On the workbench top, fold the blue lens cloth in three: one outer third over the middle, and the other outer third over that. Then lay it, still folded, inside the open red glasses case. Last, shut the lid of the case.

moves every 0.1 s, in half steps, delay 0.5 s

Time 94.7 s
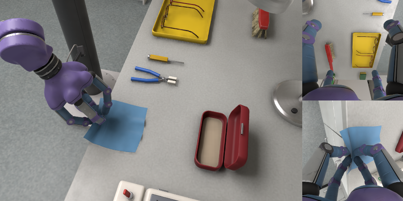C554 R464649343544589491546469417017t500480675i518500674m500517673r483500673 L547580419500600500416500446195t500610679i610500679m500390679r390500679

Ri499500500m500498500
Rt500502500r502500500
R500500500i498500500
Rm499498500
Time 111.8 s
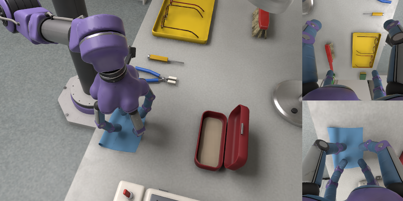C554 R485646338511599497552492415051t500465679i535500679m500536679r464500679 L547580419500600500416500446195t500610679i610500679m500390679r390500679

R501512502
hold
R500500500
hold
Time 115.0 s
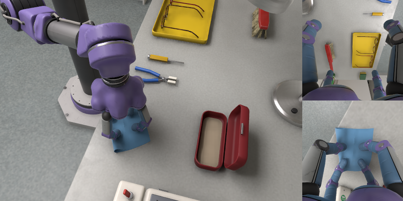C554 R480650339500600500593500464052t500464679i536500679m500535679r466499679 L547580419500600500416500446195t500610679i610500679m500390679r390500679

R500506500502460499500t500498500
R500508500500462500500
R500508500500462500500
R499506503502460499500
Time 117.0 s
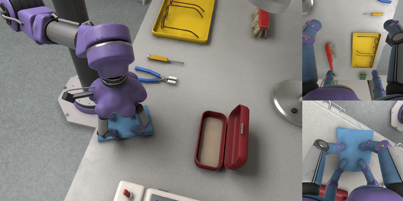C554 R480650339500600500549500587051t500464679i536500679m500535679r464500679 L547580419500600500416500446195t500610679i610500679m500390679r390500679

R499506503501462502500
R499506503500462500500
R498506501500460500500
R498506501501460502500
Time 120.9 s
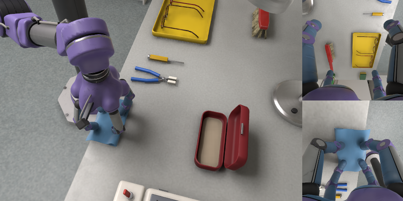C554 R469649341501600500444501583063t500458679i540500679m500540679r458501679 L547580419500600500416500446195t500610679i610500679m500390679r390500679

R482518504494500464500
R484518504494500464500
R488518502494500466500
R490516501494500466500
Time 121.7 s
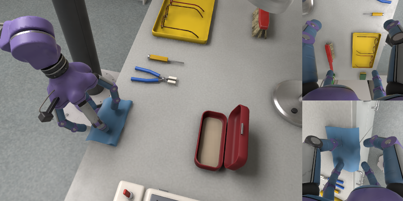C554 R462652344539592489455529584084t500448679i552500679m500552679r449500679 L547580419500600500416500446195t500610679i610500679m500390679r390500679

R509506497496500484500
R517504494
R521502494
R520494495501500502500
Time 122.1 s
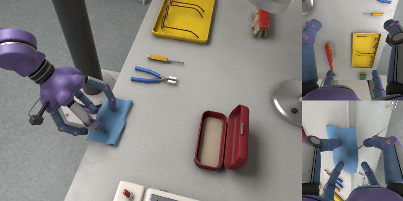C554 R461655345559580485463543582084t500448679i552500679m500552679r448500679 L547580419500600500416500446195t500610679i610500679m500390679r390500679

R511488496502500506500
R506482498502500506500
R502480499502500506500
R500480500500500506500
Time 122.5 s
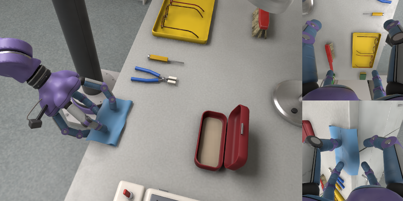C554 R463656344568572482468550581084t500448679i552500679m500552679r448500679 L547580419500600500416500446195t500610679i610500679m500390679r390500679

R502480499500500506500
R502480499
R500480500501500504500
R500484500
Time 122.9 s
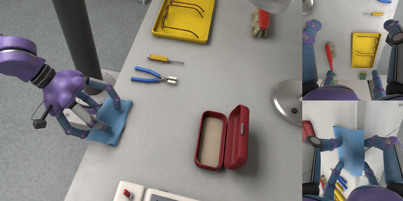C554 R465653343566574483467548581084t500448679i552500679m500552679r448500679 L547580419500600500416500446195t500610679i610500679m500390679r390500679

R502492499501500502500
hold
R500500500
hold
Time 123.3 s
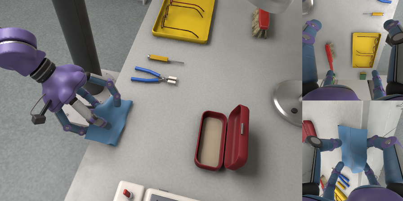C554 R466649343563576484465546582084t500448679i552500679m500552679r448500679 L547580419500600500416500446195t500610679i610500679m500390679r390500679

Rt500506500i494500500m500494500r506500500
R496500501t500512500i488500500m500488500r512500500
R494500502t500512500i488500500r512500500
R494502502t500512500i488500500m500488500r512500500
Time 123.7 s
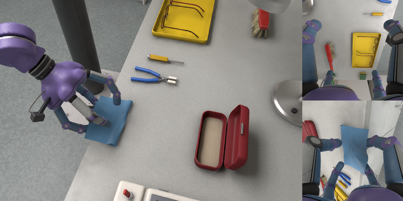C554 R466647343562577484464545582084t500448679i552500679m500552679r448500679 L547580419500600500416500446195t500610679i610500679m500390679r390500679

R498502501501500497500t500502499i497500499m500497499r504500499
R498502501t500505498i492500497m500491497r508500497
Rt500505498i491500497m500490497r508500497
R498502501
Rt500504499
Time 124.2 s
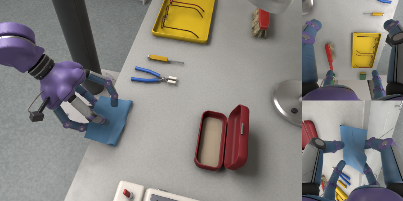C554 R465647344562577484464545582064t500459679i542500679m500543679r458500679 L547580419500600500416500446195t500610679i610500679m500390679r390500679

R497502499t500503499i496500499m500496499r504500499
R497502499t500500502i501500503m500501503r499500503
R498502501m500501503
R498502501t500500502i500500502m500500502r500500502
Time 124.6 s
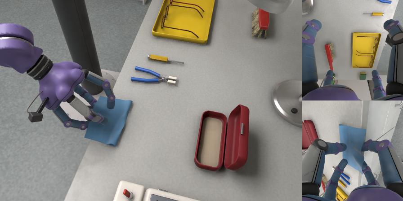C554 R464648344562577485465545582049t500466677i534500677m500535677r467500677 L547580419500600500416500446195t500610679i610500679m500390679r390500679

Rt500503501i497500501m499497501r504500501
Rt500504500i496500500
Rt500501499i498500499m500498499r502500499
R502502499t500505498i493500497m500493497r507500497
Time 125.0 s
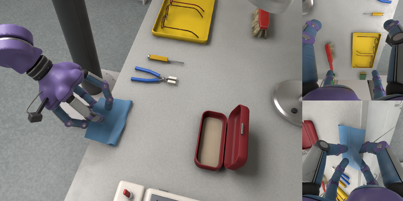C554 R464648344563577485465545582040t500470677i529500676m500529677r471500676 L547580419500600500416500446195t500610679i610500679m500390679r390500679

Rt500507497i489500495m500489495r511500495
R500502500t500509497i488500495m500488495r512500495
hold
Rt500497503i506500504m500506504r494500504
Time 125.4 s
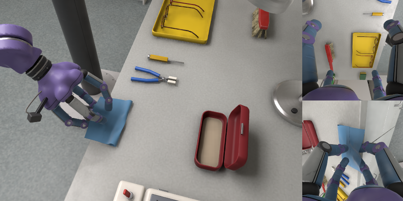C554 R463648344562577485465545582037t500471679i528500679m500528679r472500679 L547580419500600500416500446195t500610679i610500679m500390679r390500679

Rt500496502i506500503m500506503r495500503
Rt500494503i509500505m500509505r492500505
Rt500501500i499500500m500499500r501500500
R498500501t500502501i500500502m500500502r499500502
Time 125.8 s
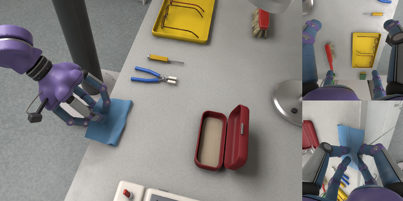C554 R464648344562577485465545582021t500478676i518500674m500519674r482500675 L547580419500600500416500446195t500610679i610500679m500390679r390500679

Rt500502500i499500500m500499500r503500499
Rt500505497i494500497m500494497r508500496
Rt500500501i501500501m500501501r499500500
Rt500499501
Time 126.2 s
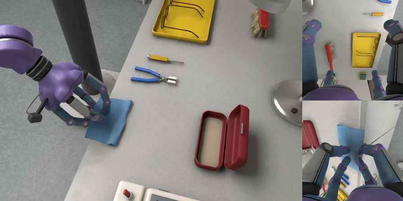C554 R464649344562577485465545582026t500476678i522500677m500522677r479500677 L547580419500600500416500446195t500610679i610500679m500390679r390500679

Rr495500503
hold
Ri502500501
Rt500505500i497500501m500497501r505500500
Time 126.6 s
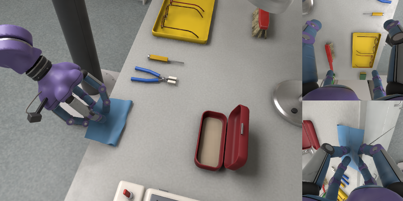C554 R463649344562577485465545582022t500479678i520500677m500520677r481500677 L547580419500600500416500446195t500610679i610500679m500390679r390500679

R502500499500500506500
R502496499502500512500t500505500i496500501m500496501r506500500
R506496500505500520500t500505500i495500500m501495500r506500500
R506496500507500525500t500505500i494500500m500494500r505500500
R510496499506500530500t500505500i494500499m500494499r506500499
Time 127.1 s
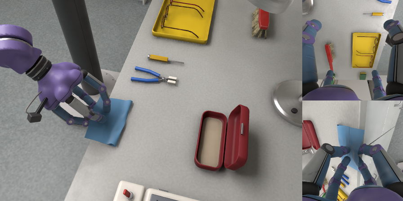C554 R463648344562577485465545582024t500478679i521500678m500521678r478500679 L547580419500600500416500446195t500610679i610500679m500390679r390500679

R514496497507500531500t500505500i494500499m500494499r506500499
R520494495508500533500t500505500i494500500m500494500r506500500
R523492494506500534500t500506499i493499499m500494499r506500499
R526490495506500534500t500507499i491499500m499492500r509500501
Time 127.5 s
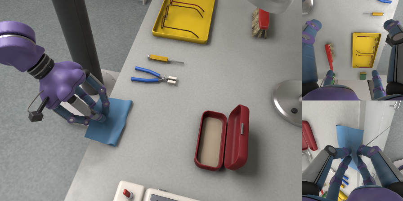C554 R463648344556582486461541583014t500484679i517500679m500517679r484500679 L547580419500600500416500446195t500610679i610500679m500390679r390500679

R524490496506500534500t500509498i496499497m499490499r510501499
R524492496505500532500t500511498m499489498r511501497
R524496496505500526500t500510496i486498495m499487495r514501494
R524500496503500520500t500511493i478498493m498481491r518501491
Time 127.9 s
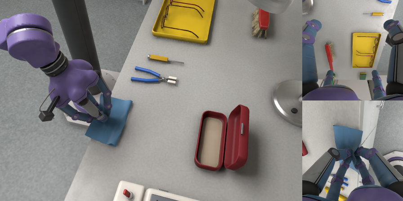C554 R465648343538592492454527585005t500488680i513501680m501513680r488500680 L547580419500600500416500446195t500610679i610500679m500390679r390500679

R522502496501500515500t500514490i473498490m498475488r524501488
R518506498i474498488
R514508497499500504500
R512508498
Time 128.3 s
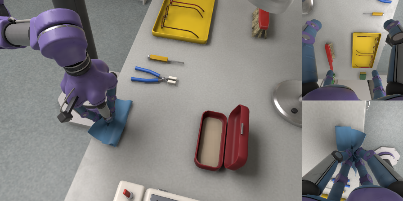C554 R469646342516599497449511586002t500491682i514502682m502512684r490499684 L547580419500600500416500446195t500610679i610500679m500390679r390500679

R510504499m499477488
R508502497t500510494i482499491m499484492r518502491
R506502498t500507495i489499493m499490493r511502493
R510500499499500496500t500491498i508499496m499509496r492502496
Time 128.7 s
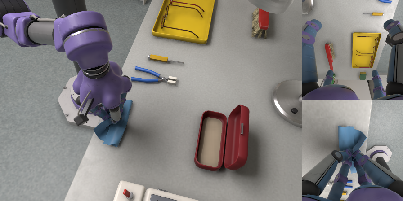C554 R473647342506600499449504586001t500490681i511501684m501510684r489498684 L547580419500600500416500446195t500610679i610500679m500390679r390500679

R514498497497500492500t500477498i522499496m499523497r478502496
R520496495497500491500t500472499i530499495m499531496r469502496
R525496493499500490500t500480499i523500497m500524497r476501497
R528496494t500493500i509500499m500510499r490500499
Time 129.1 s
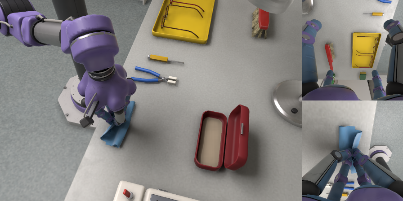C554 R475648341505600499448503586001t500489681i512501684m501510684r489498684 L547580419500600500416500446195t500610679i610500679m500390679r390500679

R526498495t500501500m500501500
R518498496t500502500i498500501m500498501r502500501
hold
R500500500
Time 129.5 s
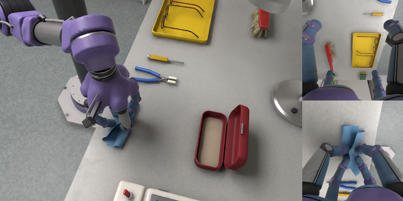C554 R479647340509600498449507586038t500470679i527500680m500527680r473500679 L547580419500600500416500446195t500610679i610500679m500390679r390500679

Rm500499500
hold
R499496498498500501500t500495500i505500500m500505500r495500500
R497486497496500501500m500505500
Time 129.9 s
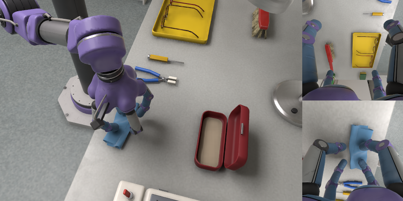C554 R484647339511599498449508586054t500464679i537500679m500537679r463500679 L547580419500600500416500446195t500610679i610500679m500390679r390500679

R493480492492502507500t500490500i510500500m500510500r490500500
R486482484482506515500t500489500i512500500m500512500r488500500
R482486479475506520500i509500500r491500500
R479488478473506520500t500485500i516500500m500516500r484500500
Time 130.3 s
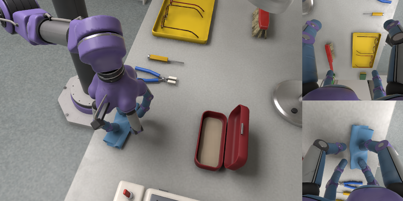C554 R484647339511599497449508586052t500464679i536500679m500536679r464500679 L547580419500600500416500446195t500610679i610500679m500390679r390500679

R482494481476506517500t500492500i509500500m500508500r491500500
R488506485483504512500t500489500i512500500m500511500r488500500
R493518492492502507500
R497524497497500503500
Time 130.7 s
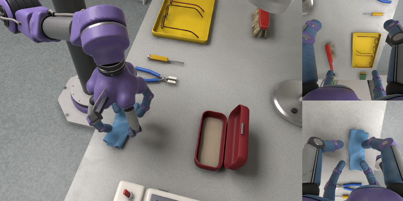C554 R481643336504599488450513586075t500452679i547500679m500547679r453500679 L547580419500600500416500446195t500610679i610500679m500390679r390500679

R500522500i502500500r498500500
R500512500
R500504500
hold
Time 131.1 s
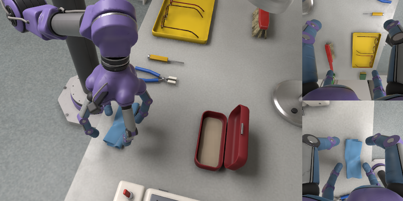C554 R478643332493596474452520585100t500440679i560500679m500559679r440500679 L547580419500600500416500446195t500610679i610500679m500390679r390500679

hold
R499502504t500505500i495500500m500495500r505500500
R499504509t500511500i489500500m500489500r511500500
R500504511t500512500i488500500m500488500r512500500
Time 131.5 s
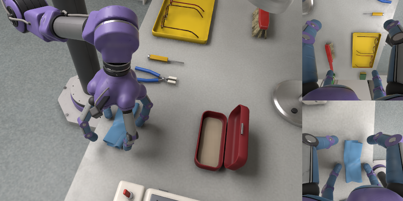C554 R477647332492596473451520585106t500437679i563500679m500563679r437500679 L547580419500600500416500446195t500610679i610500679m500390679r390500679

R501504510t500502500i497500500m500497500r503500500
R503504509t500505499i492500498m500492498r508500498
R504504511t500507498i490500497m500490497r510500497
R504504511t500511498i486500497m499487497r513500497
R501504510t500505499i493500499m500493499r507500499
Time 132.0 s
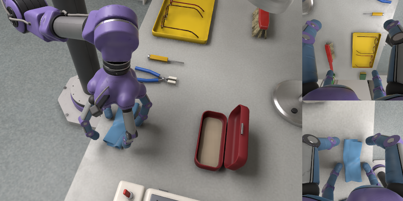C554 R477647333493596473451520585092t500444679i557500679m500556679r443500679 L547580419500600500416500446195t500610679i610500679m500390679r390500679

R501504510t500500502i501500503m500501503r499500503
R504504511t500508502i494500503m500494503r506500503
R504502511i492500502m500493502r508500502
R505506513t500505500i495500500m499497501r503501501
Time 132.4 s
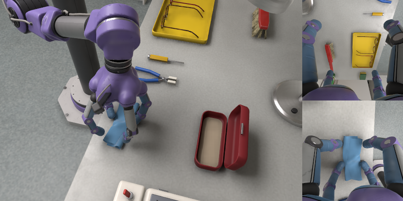C554 R478648335493596473451520585078t500450678i549500678m500548677r452500677 L547580419500600500416500446195t500610679i610500679m500390679r390500679

R503506509t500505500i494500499m499496500r504501500
R502504506t500505500i494500500m499496501r504501501
R501504504i495500500
Rt500505500i495500500m499496501r504501501
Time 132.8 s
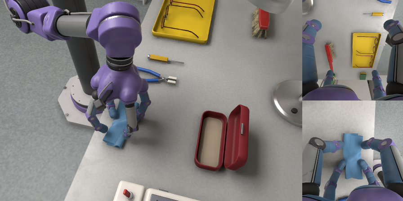C554 R479648337493596473451520585060t500459679i541500679m501539678r461499678 L547580419500600500416500446195t500610679i610500679m500390679r390500679

Rt500505500i494500500m499495500r505501500
Rt500505500m499495500r505501500
Rt500505500i494500500m499495500r505501500
Rt500505500i494500500m499495500r505501500
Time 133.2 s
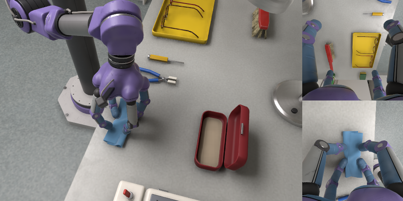C554 R479648339493596473451520585046t500466679i533500679m501532679r467499679 L547580419500600500416500446195t500610679i610500679m500390679r390500679

Rt500505500i494500500m499495500r505501500
Rt500505500i494500500m500495500r505501500
Rt500505500i494500499m500495500r505501500
Rt500505500i494500499m500495500r505500500
